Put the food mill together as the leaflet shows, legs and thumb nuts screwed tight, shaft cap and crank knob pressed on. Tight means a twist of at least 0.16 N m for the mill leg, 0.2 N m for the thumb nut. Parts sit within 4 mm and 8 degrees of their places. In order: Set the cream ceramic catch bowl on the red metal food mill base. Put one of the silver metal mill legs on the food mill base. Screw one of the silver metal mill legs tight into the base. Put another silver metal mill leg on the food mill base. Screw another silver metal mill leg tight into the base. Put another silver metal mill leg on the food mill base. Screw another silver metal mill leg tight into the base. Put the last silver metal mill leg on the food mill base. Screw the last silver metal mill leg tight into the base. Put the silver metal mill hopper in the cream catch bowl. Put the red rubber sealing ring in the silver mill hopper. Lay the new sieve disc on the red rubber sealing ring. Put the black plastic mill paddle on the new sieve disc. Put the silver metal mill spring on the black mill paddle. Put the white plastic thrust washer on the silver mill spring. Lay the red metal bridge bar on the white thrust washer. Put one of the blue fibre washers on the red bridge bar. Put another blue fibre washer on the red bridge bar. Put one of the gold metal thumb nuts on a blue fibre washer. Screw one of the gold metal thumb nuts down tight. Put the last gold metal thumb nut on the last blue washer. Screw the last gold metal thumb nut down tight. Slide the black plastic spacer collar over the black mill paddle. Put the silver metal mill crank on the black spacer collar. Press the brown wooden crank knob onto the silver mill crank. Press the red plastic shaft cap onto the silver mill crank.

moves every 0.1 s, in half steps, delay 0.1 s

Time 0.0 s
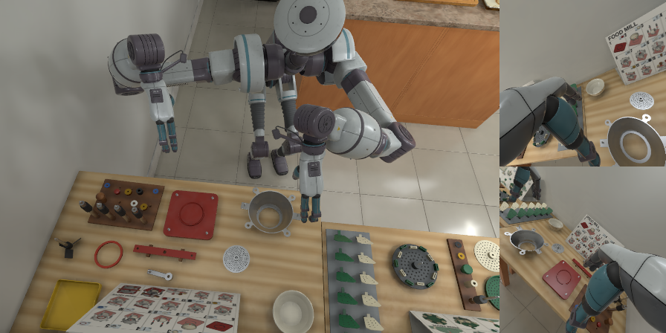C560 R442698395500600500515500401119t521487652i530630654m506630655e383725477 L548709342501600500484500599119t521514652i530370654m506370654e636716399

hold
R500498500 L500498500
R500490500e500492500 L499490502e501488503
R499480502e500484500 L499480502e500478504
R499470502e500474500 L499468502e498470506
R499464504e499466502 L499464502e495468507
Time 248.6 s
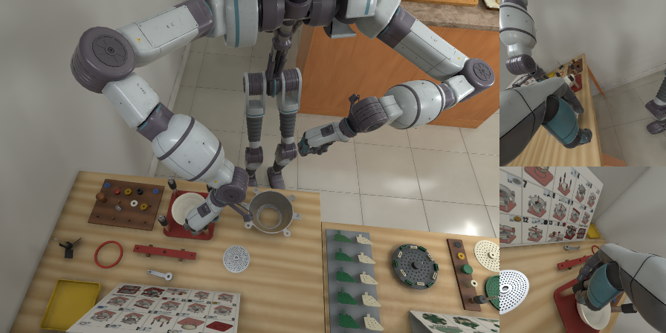C560 R469747332496599516404501472016t520539652i533577654m509575653e426620380 L565723391499600501599501514023t521472653i522412654m509446593e694679439

R495500496503630503500
R494500498503626503500e510542485
R496500499504588501500
R496500499502542501500
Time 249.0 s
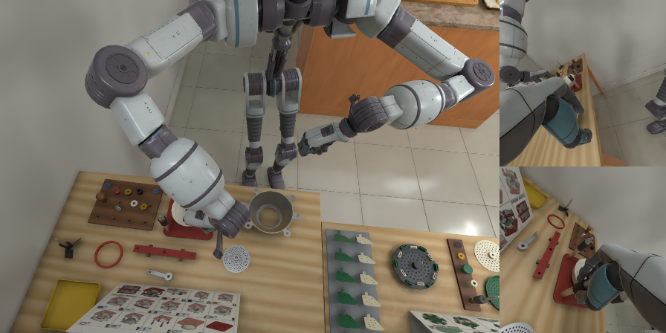C560 R468747331509599514413501550016t520539652i533577654m509576653e428628377 L565723391499600501599501514023t521472653i522412654m509446593e694679439

hold
hold
hold
R499498497502502501500t502507498i500497499m500498499
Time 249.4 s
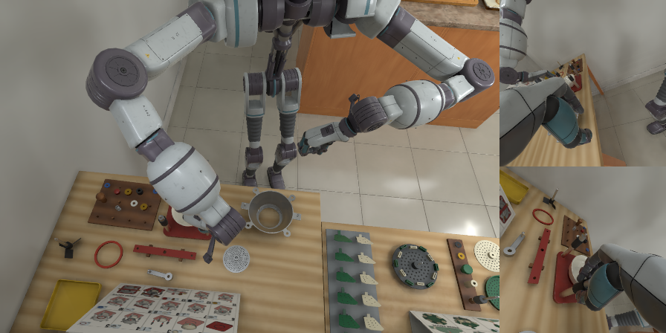C560 R468747331509599514416500554016t520539652i533577654m509576653e428628377 L565723391498600501599501514023t521472653i522412654m509446593e694679439

R499498497500496500500t500501500i500499500m500499500e510488497
R501500498501454498500t500499500i500501500m500501500e514472497
R503498499499408497500
R506502502498378499500t501500500i500502500m500501500
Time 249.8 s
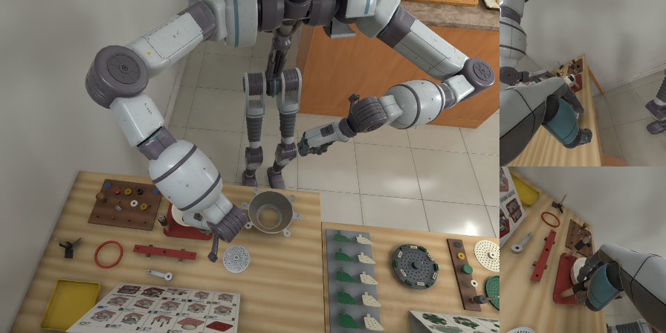C560 R468747331506598517404501527020t520537653i533578654m509577654e430624377 L565724391499600501599501514023t521472653i522412654m509446593e694679439

R508498501498372499500i500501500e481458521
R507498503498372499500t500501500
R504500506496372499500i500499500m500500499
R502498505497372497500
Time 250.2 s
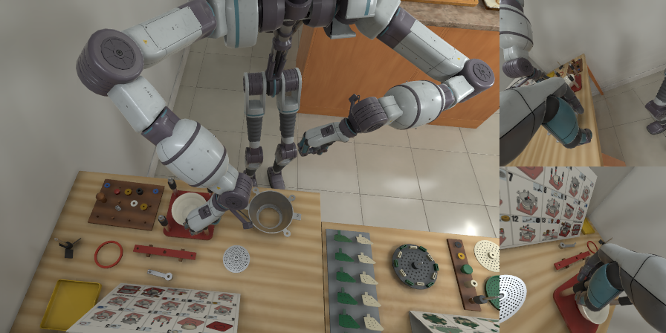C560 R469747331490598515418500443021t521537653i533579654m509578654e425616382 L565723391498600501599502514023t521472653i522412654m509446593e694679439

R502498505497372497500
R502498505498372495500
R500498506498372495500t499501499e404490593
R498498506498376495500
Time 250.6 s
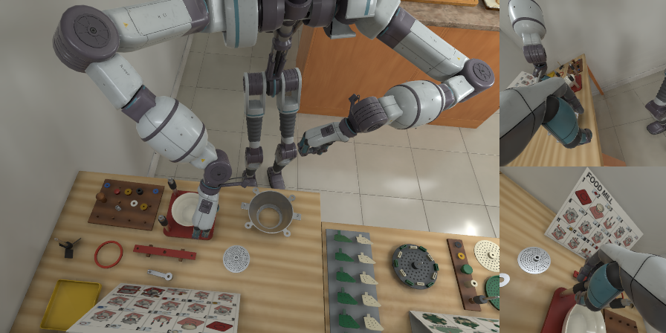C560 R469747332482598502492501400021t521537653i533578654m509578653e409612396 L565723391498600501599502514023t521472653i522412654m509446593e694679439

R496498505498380495500e439484575
R495500502498384495500
R494498500500386496500
R493500502501410496500t501498501i500499501m500500502
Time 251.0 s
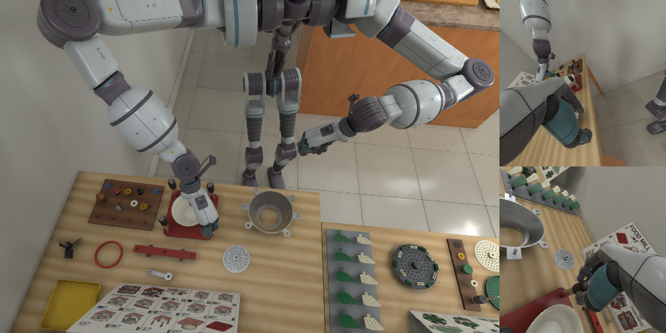C560 R469747332486598487567500426021t520537652i533578654m509578653e402607406 L565723392498600501599501514023t521472653i522412654m509446593e694679439

R496498500501450496500i500502501m500498502
R500500500501506496500t501500501i500501500m500502501
R503500497503560499500t501507499i500498499m500500499e490514505
R505500498503596499500t502514497i499493498m500496497e493528495
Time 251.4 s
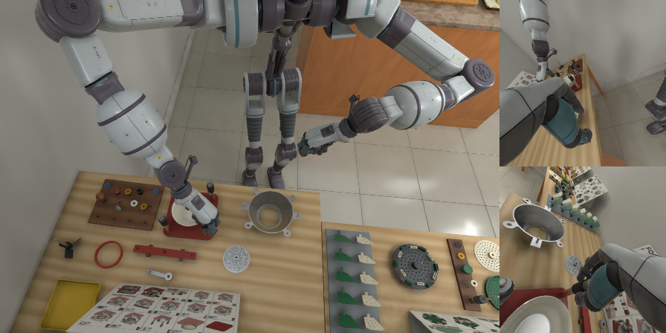C560 R468747332488599488571500429021t521536653i533579654m509578654e402607407 L565723391499600501599501514023t521472653i522412654m509446593e694679439

R507500498502610501500t502514496i499493498m500494497
R507502498499614502500m500495499e520536459
R506500496500618504500t503512497i499494499
R506500496500624504500
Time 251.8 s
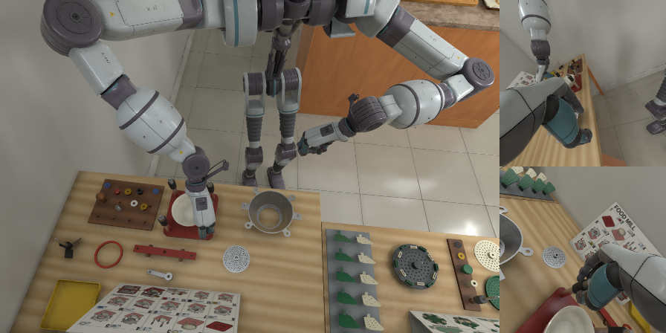C560 R469747332484599500501501400016t520539652i533577654m509575653e406613400 L564723392499600501599501514023t521472653i522412654m509446593e694679439

R504500495500628504500e591514409
R504502495500628504500t504512497
R502502494502628505500
R500502494503630503500
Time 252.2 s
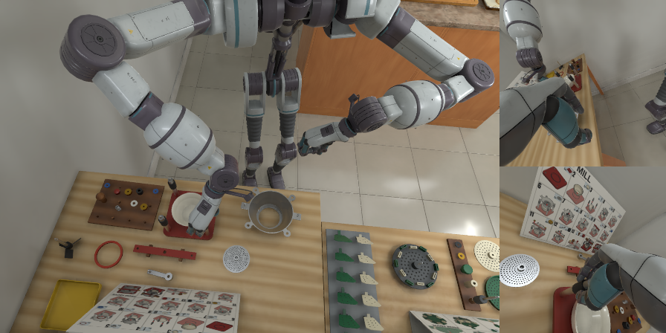C560 R469747332490599513424501436016t520539653i533577654m509575653e421617385 L565723392499600501599501514023t521472653i522412654m509446593e694679439

R498502495503630503500
R498502495503628503500
R495502496503628503500
R495502496504624501500
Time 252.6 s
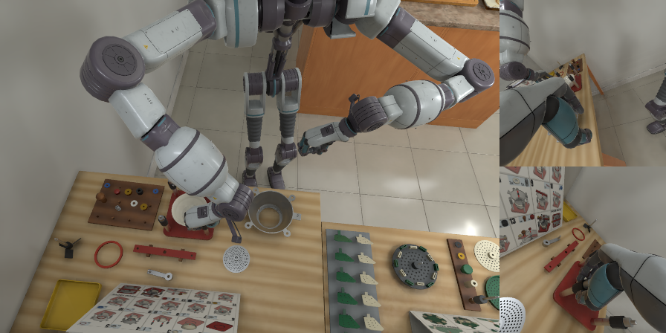C560 R469747332504599516402501518016t520539653i533577654m509575653e429623378 L565723391499600501599501514023t521472653i522412654m509446593e694679439

R497502497504586501500e500532494
hold
R499502497502508501500
hold
